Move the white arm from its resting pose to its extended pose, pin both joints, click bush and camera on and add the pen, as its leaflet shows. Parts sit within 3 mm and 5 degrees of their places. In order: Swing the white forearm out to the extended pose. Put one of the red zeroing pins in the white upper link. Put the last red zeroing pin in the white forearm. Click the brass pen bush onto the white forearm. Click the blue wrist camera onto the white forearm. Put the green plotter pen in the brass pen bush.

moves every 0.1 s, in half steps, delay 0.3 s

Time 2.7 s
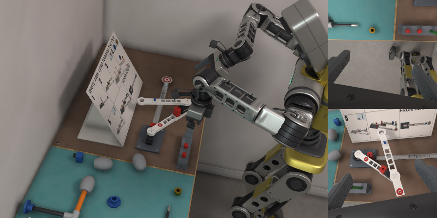C542 R560776601430572501500498600110e621738669 L552765517500600500538500592110e612718478

B517500500
B533500500
B546500501
B552500501
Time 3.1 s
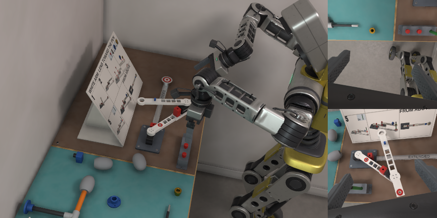C542 R559776601430572501500498600110e621738669 L552765518500600500538500592110e612718478

B551500500
B544500500
B532500500
B515500500
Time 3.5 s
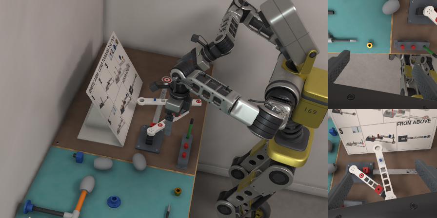C542 R540776609431572501500498600110e604738676 L533765525500600500538500593110e596718485

hold
hold
hold
hold
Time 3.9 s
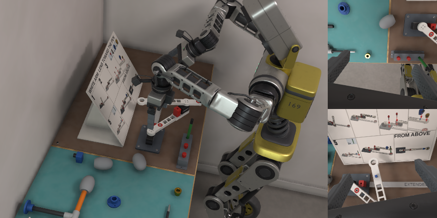C542 R529777614431572501500498600110e591739681 L521766530500600500538500593110e582718491

hold
hold
hold
hold
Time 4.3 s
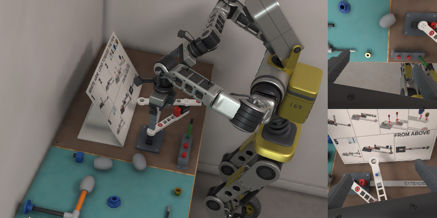C542 R530776613431572501500498600110e591738681 L522765529500600500538500593110e583718490

R504504499501500494500
R511506496500498488500
R513506494499498482500
R515510494499498480500
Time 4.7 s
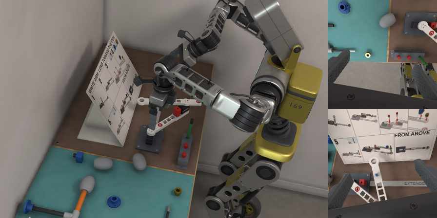C542 R530776613431572501500498600110e591738681 L522765530500600500538500593110e583718490

R515510494502498478500
R517510493502498476500
R518512491500498474500
R519514493500498474500
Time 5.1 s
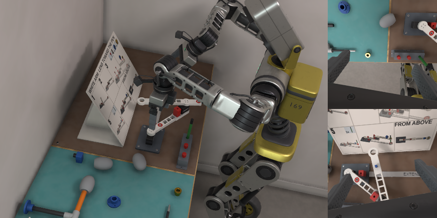C542 R533778612441581500498498600110e591738680 L522765530500600500538500593110e582718490

R521514494501496472500
R521512494501496472500
R521512494501498472500
R521512494500498474500
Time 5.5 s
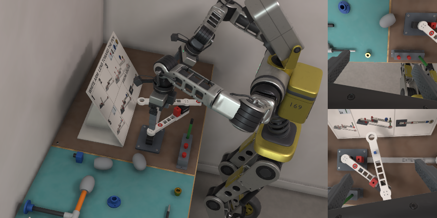C542 R537781611458591500496498600110e589739677 L522765530500600500538500593110e582718490

R519510493500498474500
R519508493500498476500
R517508495502498478500
R515508494501498480500
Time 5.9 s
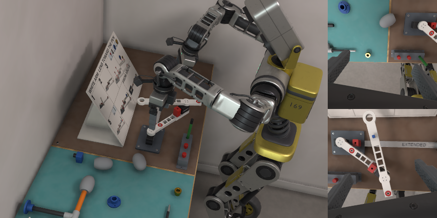C542 R542783609478598500493499600110e587740673 L522765529500600500538500593110e582718490

R513506494501498482500
R511504496501498484500
R507504497
hold
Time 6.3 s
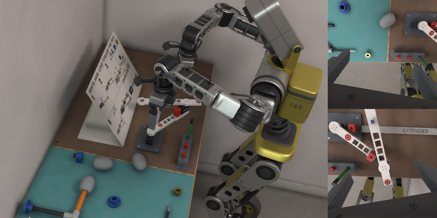C542 R545785608495600500491499600110e586742669 L522765530500600500538500593110e583718490

R500500500
hold
R498502500500500500488
R492514499
R484528497500500500487
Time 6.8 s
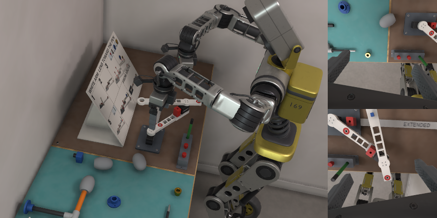C542 R547786607500600500491500600110e585743667 L522765530500600500538500593110e582718490

R476540498
R470548499500502500488
R466552498
R466554496500500500488
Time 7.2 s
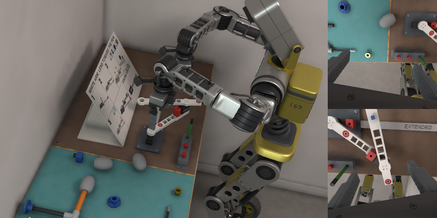C542 R544790607500600500491500600086e584744666 L522765530500600500538500593110e583718490

R466550496
R468546497500500502488
R474540498
R480534499
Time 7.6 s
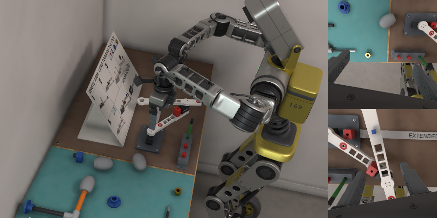C542 R537801607501600500491500600062e583750663 L522765530500600500538500593110e583718490

R490528500500500500500
R498526500
R502528500
R502530498
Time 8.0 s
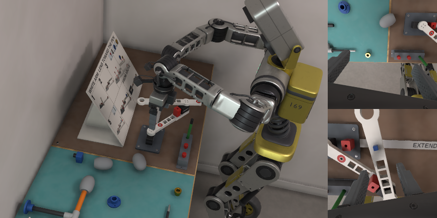C542 R532810606500600500491500600050e582755659 L522765529500600500538500593110e583718490

R500528500
R500524500
R500514500
hold
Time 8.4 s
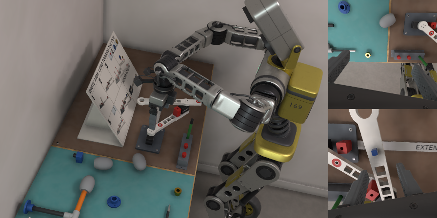C542 R532816606500600500491500600050e581758658 L522765530500600500538500593110e583718490

hold
R500500500500500500489
hold
R500500498
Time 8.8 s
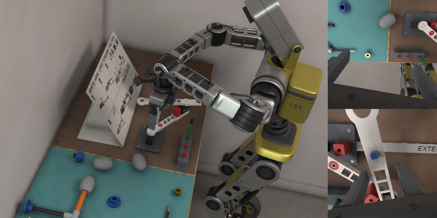C542 R532818606500600500491500600050e581760658 L522765530500600500538500593110e582718490

hold
hold
R500500500500500500489
hold
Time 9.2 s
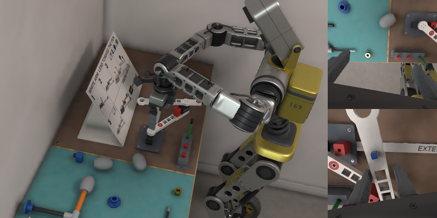C542 R532818606500600500491500600039e581760658 L522765530500600500538500593110e582718490

R500500498500500500472
hold
hold
hold
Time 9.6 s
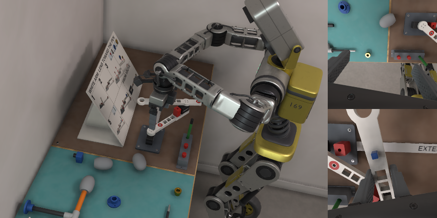C542 R532818606500600500492500600025e581760658 L522765530500600500538500593110e582718490

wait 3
R498500502500504500500
R497498506500508500500
R497500508500510500500
R496500510500510500500
R496500510500512500500
R496500511500514500500
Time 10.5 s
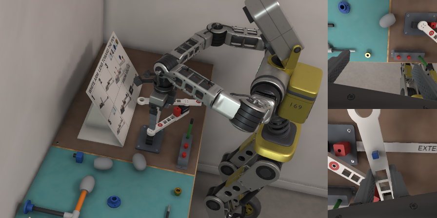C542 R532818606500600500493500600026e581760658 L523765530500600500538500593110e583718490

R496500513500516500500
R496498513500516500500
R498498514500516500500
R497498516500518500500
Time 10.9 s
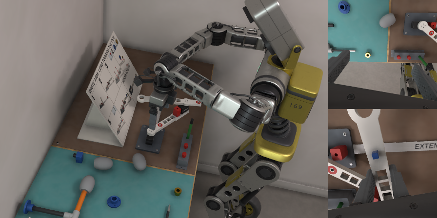C542 R532818608500600500501500600026e582760660 L523765530500600500538500593110e583718490

R497498518500518500500
R497498518500518500500
R497498518500518500500
R497498520500520500500
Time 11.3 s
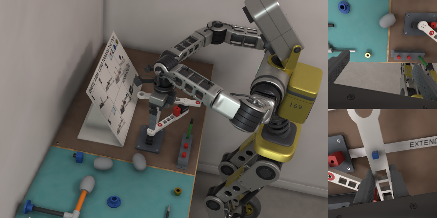C542 R531818611500600500512500599026e582760662 L522765530500600500538500593110e582718490

R497498520500520500500
R499498518500520500500
R499498518500520500500
R499498520500522500500
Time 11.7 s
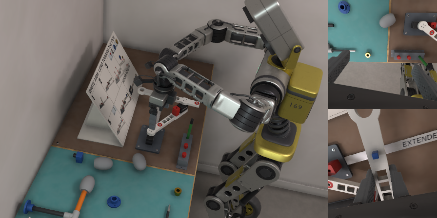C542 R531818615500600500525500597026e583760665 L522765530500600500538500593110e582718490

R499498520500522500500
R499498520500522500500
R499498520500522500500
R499498520500522500500
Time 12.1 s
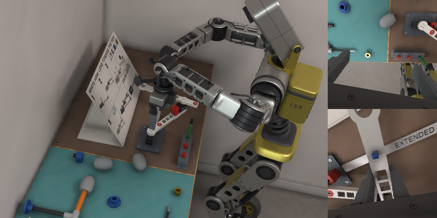C542 R531818620500600500539500592026e584760669 L522765530500600500538500593110e582718490

R500498522500524500500
R501498520500524500500
R501498520500524500500
R501498520500522500500
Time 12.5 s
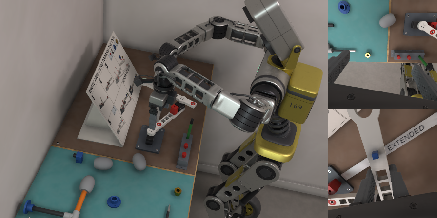C542 R531818624500600500553500585026e585760672 L522765530500600500538500593110e583718490

R501498520500522500500
R501498520500524500500
R503498519500522500500
R503498517500522500500
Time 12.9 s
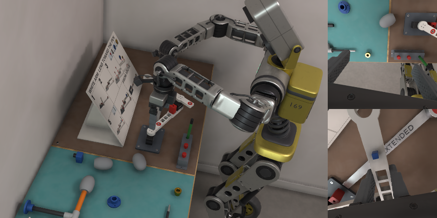C542 R531818629500600500566500575026e586760676 L522765530500600500538500593110e582718490

R501498516500522500500
R501498516500522500500
R501498516500522500500
R501498516500522500500
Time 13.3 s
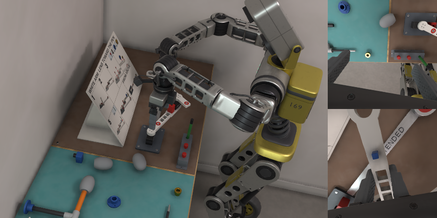C542 R532818633500600500578500563026e587760679 L522765530500600500538500593110e582718490

R502498514500522500500
R502498513500522500500
R502498513500522500500
R500498510500520500500
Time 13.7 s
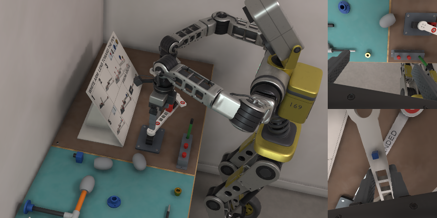C542 R532818637500600500586500550026e589759682 L522765530500600500538500593110e582718490

R500498510500520500500
R501498508500520500500
R499498508500520500500
R499498506500520500500
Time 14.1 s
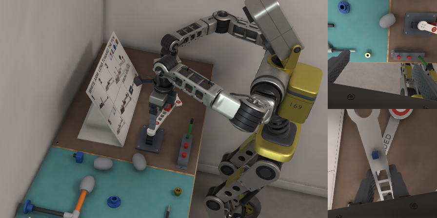C542 R533818640500600500593500537026e590759684 L522765530500600500538500593110e582718490

R501498504500520500500
R502498502500518500500
R500498502500518500500
R498498502500518500500
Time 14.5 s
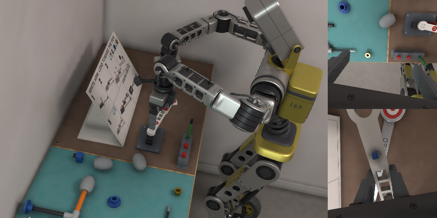C542 R533818642500600500597500523026e591759685 L522765530500600500538500593110e582718490

R498498502500518500500
R500498500500518500500
R500498500500516500500
R498498498500514500500
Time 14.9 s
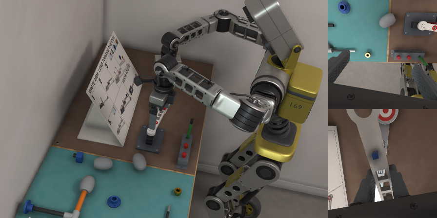C542 R533818644500600500599500511026e591759686 L522765530500600500538500593110e582718490

R498498498500514500500
R498498498500514500500
R498498498500512500500
R498498498500512500500
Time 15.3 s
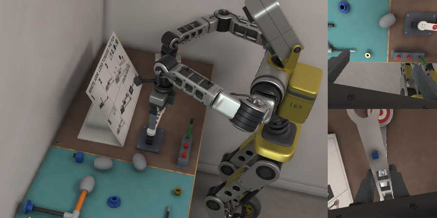C542 R533818645500600500600500500026e591759687 L522765530500600500538500593110e582718490

R499498496500510500500
R499498496500510500500
R499498496500508500500
R499498496500508500500
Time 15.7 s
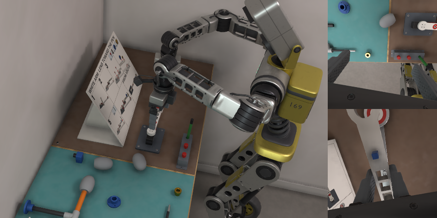C542 R533818645500600500600500491026e592760687 L522765530500600500538500593110e582718490

R501498496500506500500
R501498496500504500500
R501498496500502500500
hold
